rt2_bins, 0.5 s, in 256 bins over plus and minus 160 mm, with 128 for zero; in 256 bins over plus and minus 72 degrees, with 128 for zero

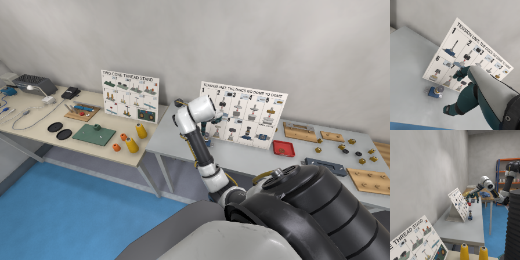R 405 -330 182, 0 -1 -100, 53 -85 1, 77, tips 15 1 125, 24 93 125, 7 93 126, -10 40 66, -21 39 60. Base. Head -32 50. Camera 57 -44 688, 54 -34 -77, -53 -85 0

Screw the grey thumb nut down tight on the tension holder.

0 121 132 141 128 128 134 15 128 123 128 128 133 128 127 133 128 128 128 128 128 128 128 128 128 128 128 128
